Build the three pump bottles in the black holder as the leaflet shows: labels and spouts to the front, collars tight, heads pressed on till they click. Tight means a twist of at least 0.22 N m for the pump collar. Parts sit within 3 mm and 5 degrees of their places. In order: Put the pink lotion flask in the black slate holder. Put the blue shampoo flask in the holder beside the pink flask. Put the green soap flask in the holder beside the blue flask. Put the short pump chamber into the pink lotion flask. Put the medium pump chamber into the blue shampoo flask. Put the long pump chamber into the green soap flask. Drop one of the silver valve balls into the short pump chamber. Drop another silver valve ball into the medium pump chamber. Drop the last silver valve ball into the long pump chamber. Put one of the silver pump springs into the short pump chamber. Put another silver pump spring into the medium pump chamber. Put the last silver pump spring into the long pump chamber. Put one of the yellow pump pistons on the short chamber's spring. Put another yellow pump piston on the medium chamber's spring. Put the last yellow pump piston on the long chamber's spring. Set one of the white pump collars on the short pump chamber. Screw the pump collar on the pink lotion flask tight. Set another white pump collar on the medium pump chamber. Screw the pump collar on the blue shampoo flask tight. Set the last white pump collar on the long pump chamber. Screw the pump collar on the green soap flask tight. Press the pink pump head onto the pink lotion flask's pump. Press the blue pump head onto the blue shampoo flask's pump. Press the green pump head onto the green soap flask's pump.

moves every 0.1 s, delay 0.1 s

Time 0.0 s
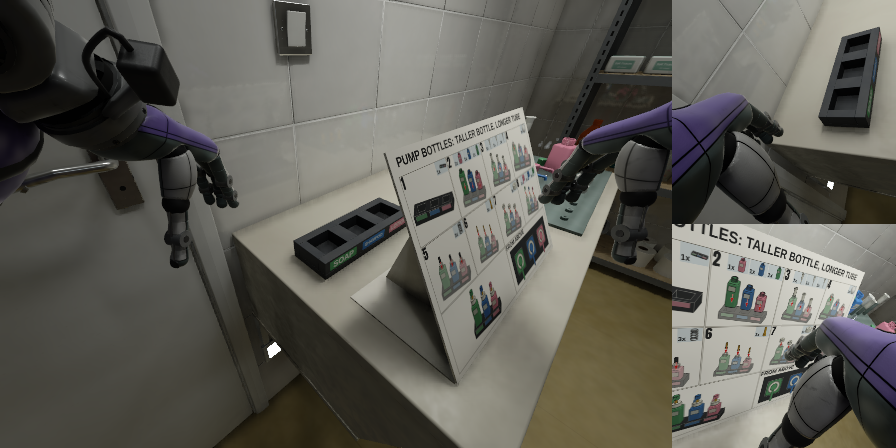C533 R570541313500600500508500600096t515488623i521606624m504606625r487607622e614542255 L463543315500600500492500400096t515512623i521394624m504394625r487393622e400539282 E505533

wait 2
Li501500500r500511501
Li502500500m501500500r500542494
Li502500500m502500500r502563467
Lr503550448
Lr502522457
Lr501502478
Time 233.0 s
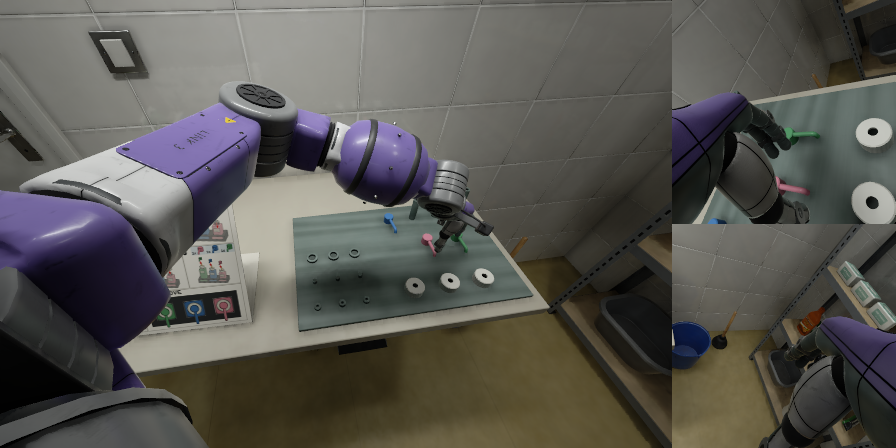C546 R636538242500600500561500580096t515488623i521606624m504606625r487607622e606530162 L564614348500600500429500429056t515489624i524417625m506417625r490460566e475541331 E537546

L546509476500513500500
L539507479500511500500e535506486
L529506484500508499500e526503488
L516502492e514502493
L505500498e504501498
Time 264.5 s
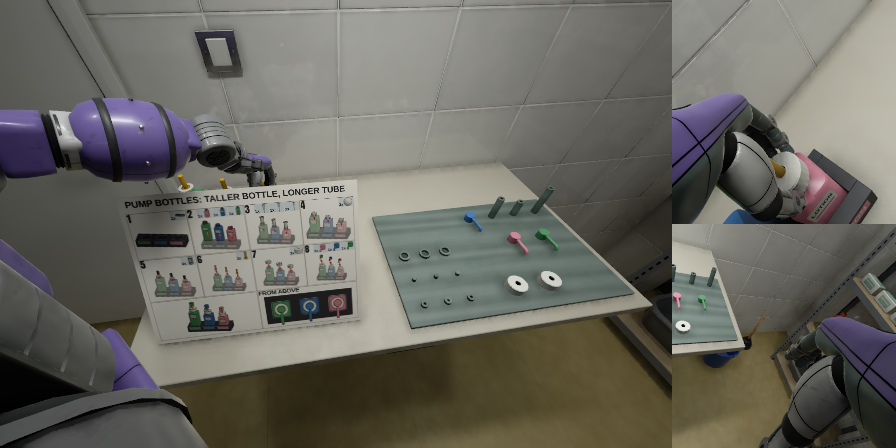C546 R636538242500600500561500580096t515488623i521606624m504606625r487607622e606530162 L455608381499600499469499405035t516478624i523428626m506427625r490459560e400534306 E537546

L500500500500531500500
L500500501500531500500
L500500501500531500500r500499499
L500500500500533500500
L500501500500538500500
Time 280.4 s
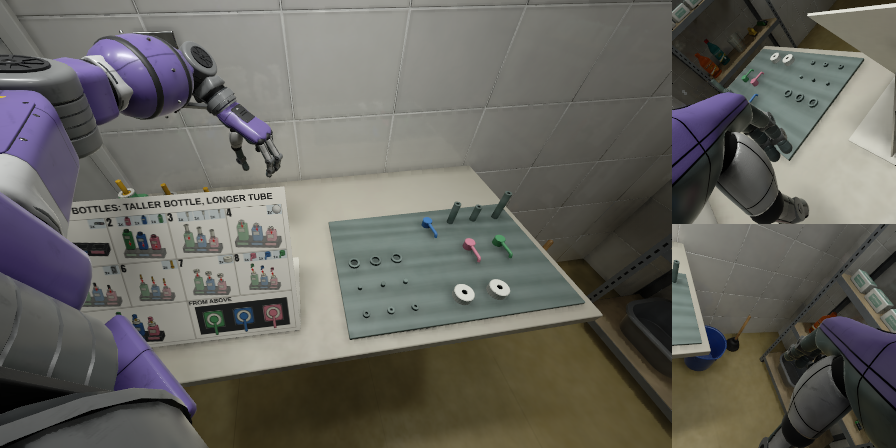C546 R636538242500600500561500580096t515488623i521606624m504606625r487607622e603530161 L455589381500600500404500529048t515485625i523422625m506422625r490460566e416531321 E537546

B534467501
B532469500
B528473500
B524477500
B520481501
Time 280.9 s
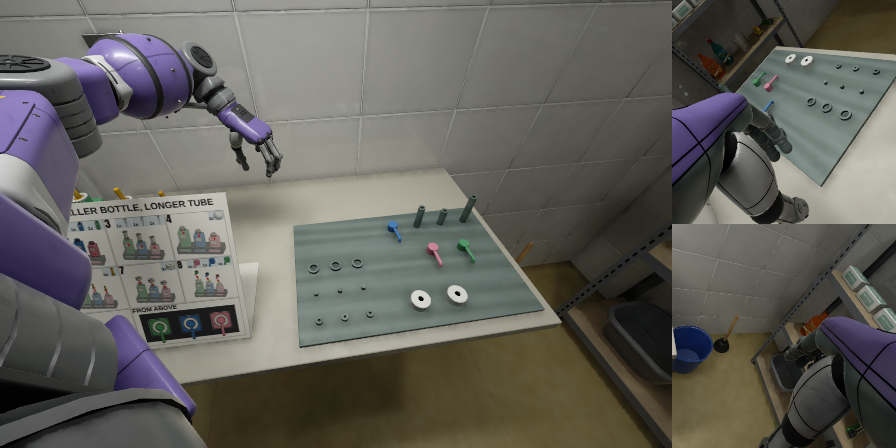C546 R636538242500600500560500580096t515488623i521606624m504606625r487607622e604530161 L455589381499600500404499529048t515485625i523422625m506422625r490460566e416531321 E537546

B514487501
B508493500
hold
hold
hold
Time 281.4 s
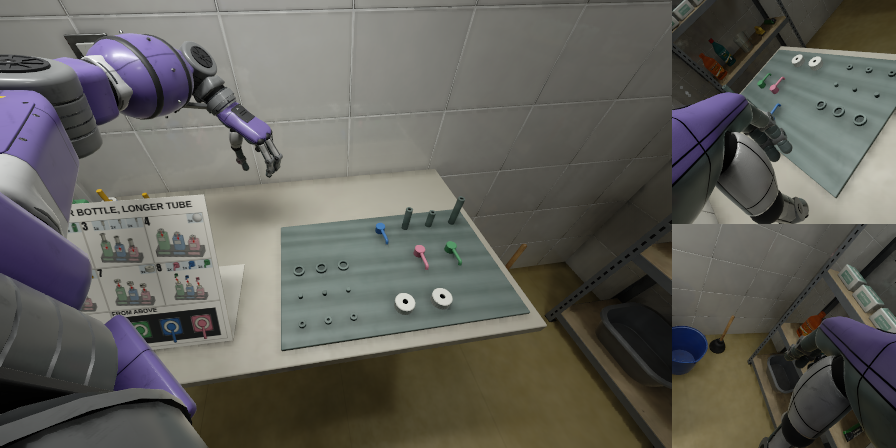C546 R636538242500600500560500580096t515488623i521606624m504606625r487607622e606530162 L455589381499600500404500529048t515485625i523422625m506422625r490460566e419531322 E537546

hold
hold
L516504495500498500500
L532509489500495500500t500502500i500497500m500497500
L542511485500492500500t500504500i500495500m500495500
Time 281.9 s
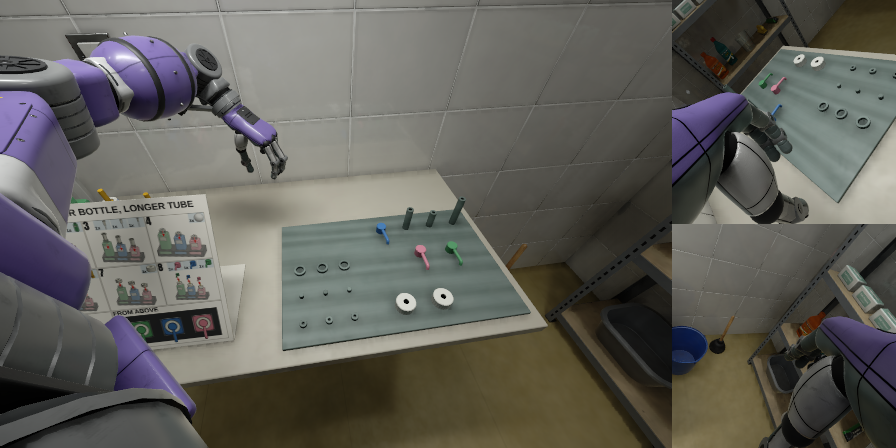C546 R636538242500600500561500580096t515488623i521606624m504606625r487607622e606530162 L460590380500600500404500527048t515485625i523422625m506422625r490460566e418531321 E537546

L548512483500490500500
L550513481500488499500
L550513480500487499500e500499500
L550513478501487499500e504497503
L549512478501488499500
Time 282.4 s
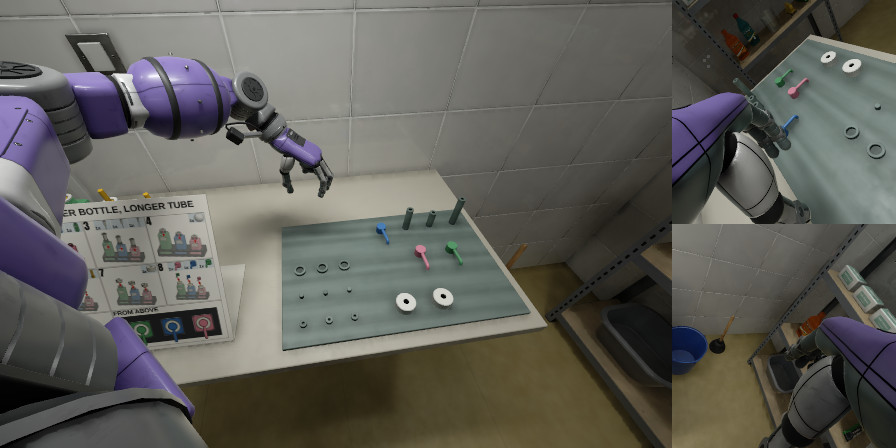C546 R636538242500600500561500580096t515488623i521606624m504606625r487607622e606530162 L486597370499600500400499506057t515489625i523417625m506417625r490460566e416532320 E537546

L548513477500488499500
L549513476500487499500
L549514474500487500500
L548513474500488500500e526492513
L546513474501488499500e532491514
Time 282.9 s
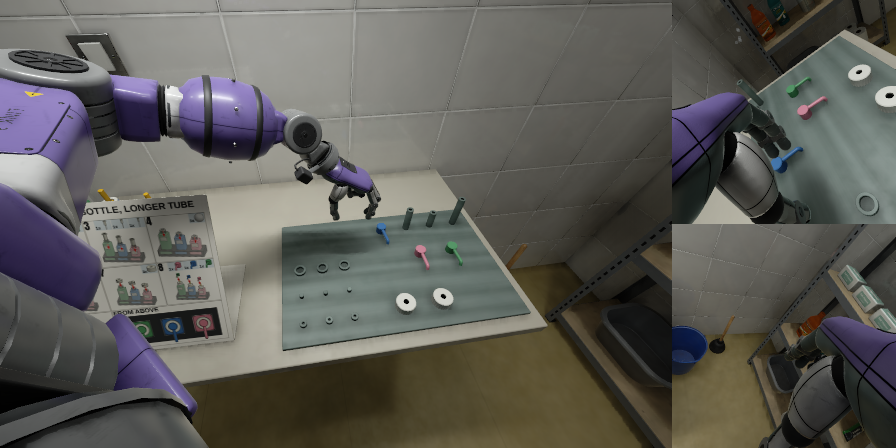C546 R636538242500600500561500580096t515488623i521606624m504606625r487607622e606530162 L512604357499600499402499483057t515489625i523417625m506417625r490460566e424531325 E537546

L545512472501488499500
L545513470500487499500
L545514470500487500500
L545513470500487499500
L544512470500487499500
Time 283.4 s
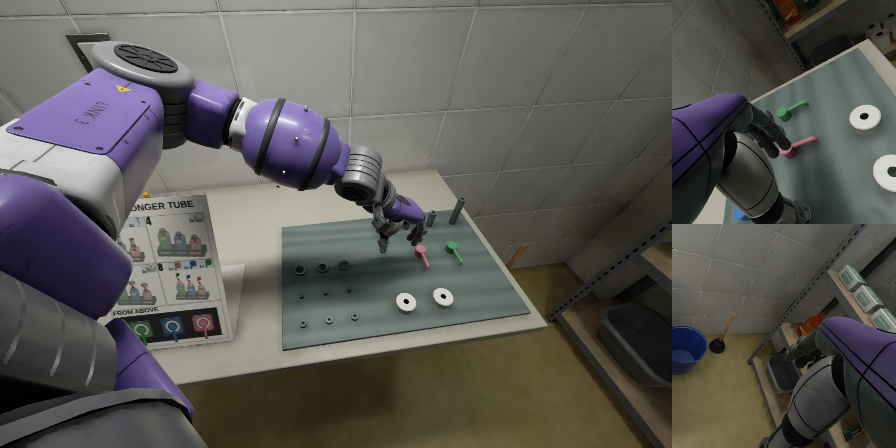C546 R636538242500600500561500580096t515488623i521606624m504606625r487607622e606530162 L537612341499600500408499461057t515489625i523417625m506417625r490460566e444531332 E537546

L543513468500488499500e547519502
L541513468501490500500e549517499
L535511473501493500500e542515496
L526508479500496499500e531512495
L514504489500498499500
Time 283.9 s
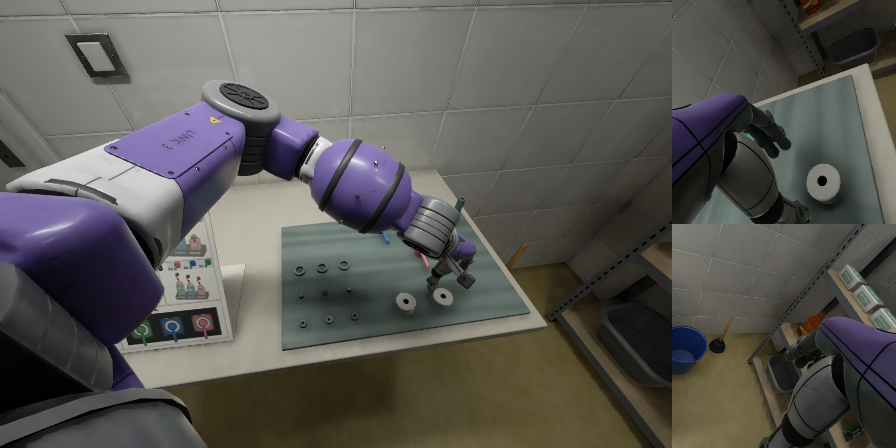C546 R636538242500600500561500580096t515488623i521606624m504606625r487607622e606530162 L558618325500600500416500445057t515489625i523417625m506417625r490460566e468541332 E537546

hold
L500500499
hold
L500501500
L499509500
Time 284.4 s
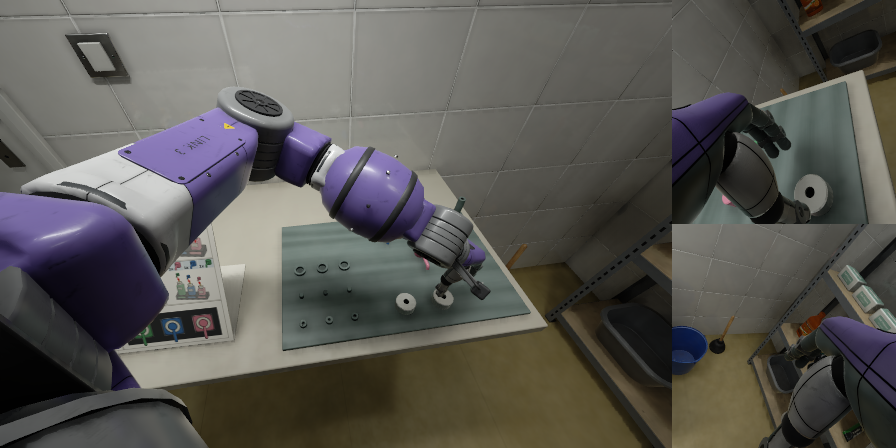C546 R636538242500600500561500580096t515488623i521606624m504606625r487607622e606530162 L560619323500600500417500444057t515489625i523417625m506417625r490460566e473543331 E537546

L498518499
L498522499
L498521500
L499518499
L500514500t500496500i500503500m500503500
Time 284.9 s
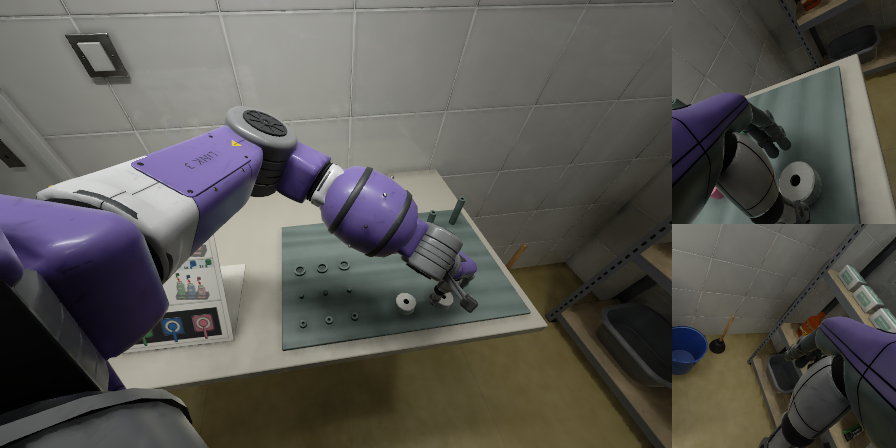C546 R636538242500600500561500580096t515488623i521606624m504606625r487607622e606530162 L560628322500600500417500444057t515489625i523417625m506417625r490460566e473549330 E537546

L500511500t500494500i500505500m500505500
L500510500i500505500m500505500
Lt500496500i500505500m500505500e503500499
Lt500496500i500505500m500505500
Lt499496500i500505500m500505500
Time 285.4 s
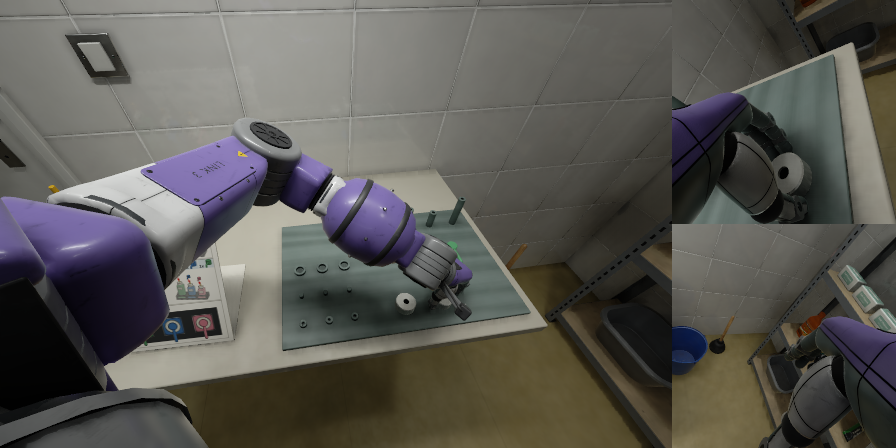C546 R636538242500600500561500580096t515488623i521606624m504606625r487607622e606530162 L560633322500600500417500444044t516483625i523423625m506424625r490460566e474552329 E537546

Lt499496500i500505500m500505500
Lt500495500i500505500m500505500
Lt500497499i500501500m500501499
Lt501491498i500502499m500503498r500500499
Lt501486497i500505499m500505498r500500497
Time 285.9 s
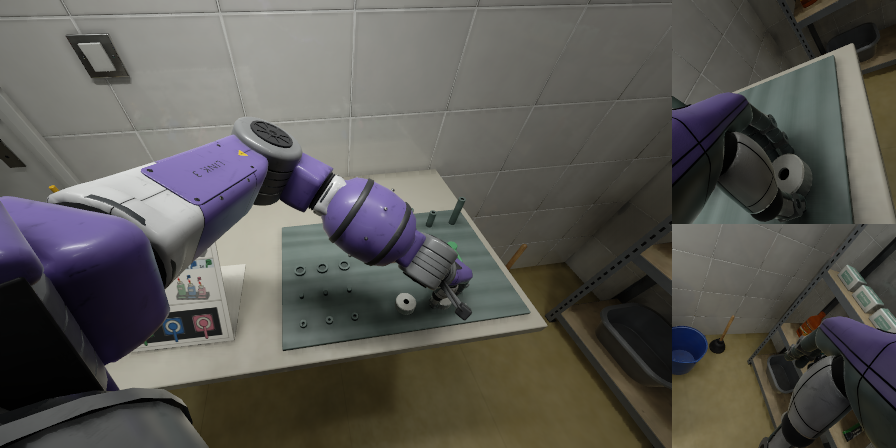C546 R636538242500600500561500580096t515488623i521606624m504606625r487607622e606530162 L560633322500600500417500444038t515481625i524428626m506428626r490460566e474552329 E537546

Lt501485497i499507499m500507498
Lm500508498r500500497
L499500500i499508498r500500497
hold
Lr500499497
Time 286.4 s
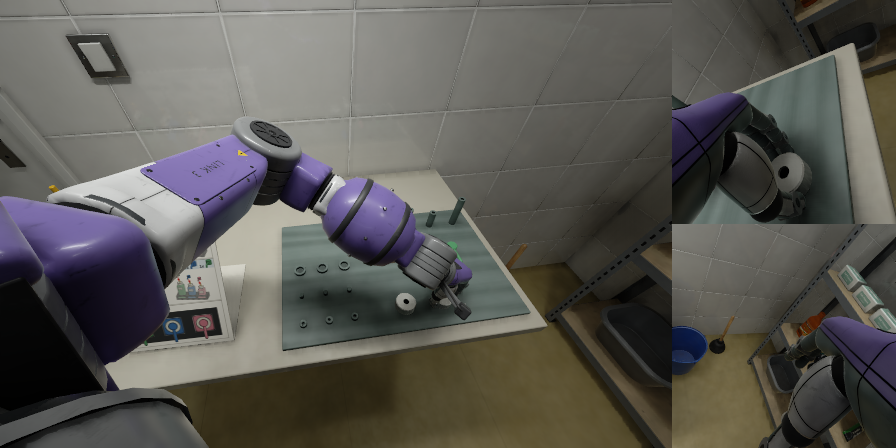C546 R636538242500600500561500580096t515488623i521606624m504606625r487607622e606530162 L560633323500600500417500444036t515479624i524428625m506428625r490460561e474552329 E537546

hold
hold
L500492500i499507499r500499498
L500484500
L500482500
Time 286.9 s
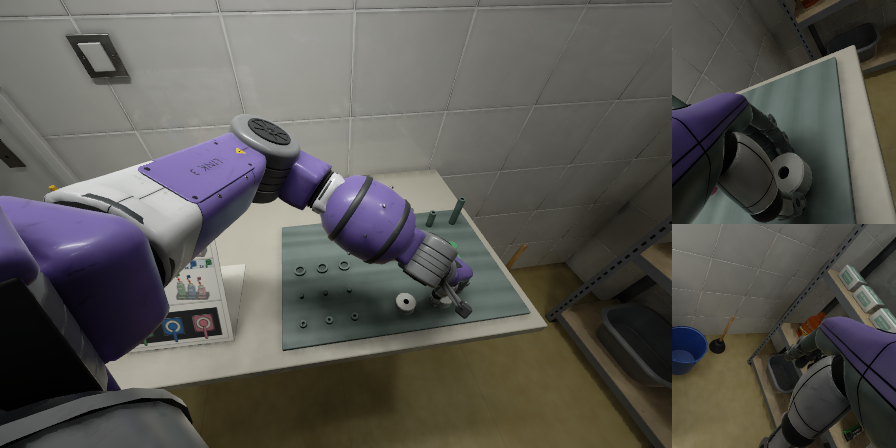C546 R636538242500600500561500580096t515488623i521606624m504606625r487607622e606530162 L559632323500600500417500444036t515479624i524428625m506428625r490459558e473551329 E537546

L500485500r500499499
L500492500
L500498500
hold
hold
L500495500
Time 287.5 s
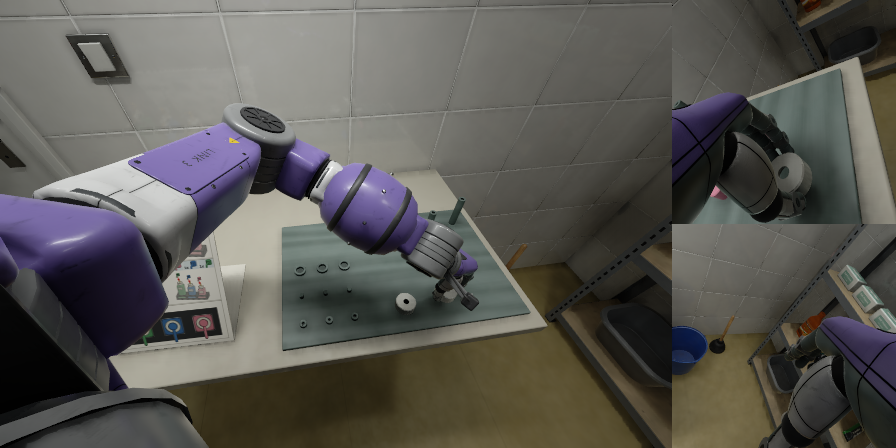C546 R636538242500600500561500580096t515488623i521606624m504606625r487607622e606530162 L559626322500600500417500444036t515479624i524428625m506428625r490457556e472548330 E537546

L500489500
L500488500
L500490500
L500494500
hold
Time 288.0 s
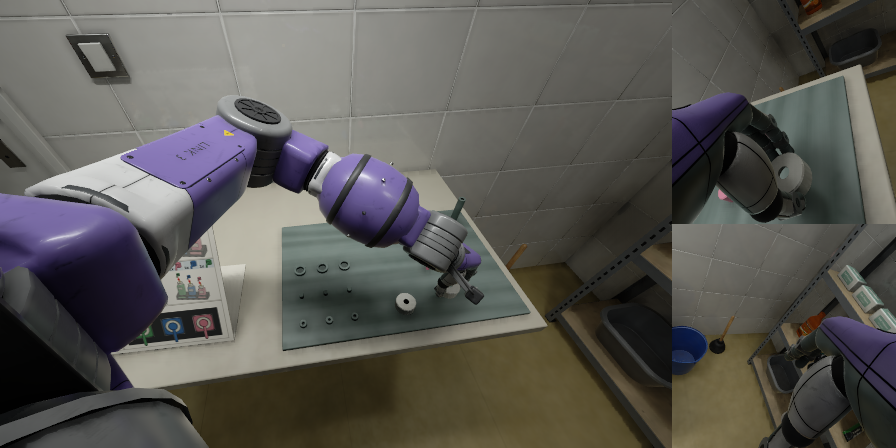C546 R636538242500600500561500580096t515488623i521606624m504606625r487607622e606530162 L559621323500600500417500444036t515479624i524428625m506428625r490457556e472545331 E537546

hold
hold
B499501500
B495505500
B491509500
B486514500
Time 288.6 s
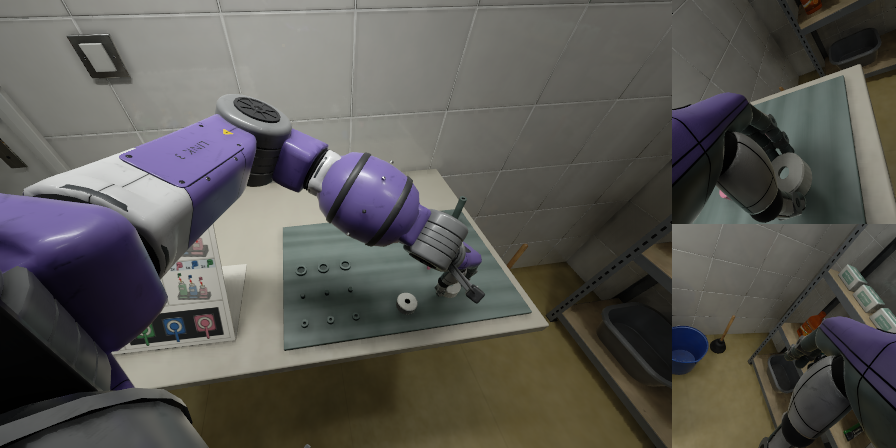C546 R636538242500600500560500580096t515488623i521606624m504606625r487607622e605530161 L559621322500600500417500444036t515479624i524428625m506428625r490457556e471545331 E537546

B482518500
B478522499
B474526499
B470530500
B468532500
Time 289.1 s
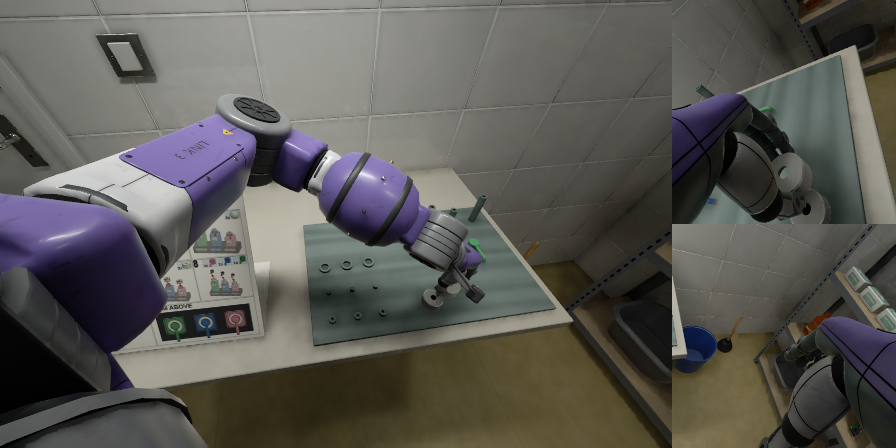C546 R636538242500600500560500580096t515488623i521606624m504606625r487607622e608530162 L559621323500600500417500444036t515479624i524428625m506428625r490457556e473545331 E537546

B466534499
B464535499
B464536500
B463537500
B464536499
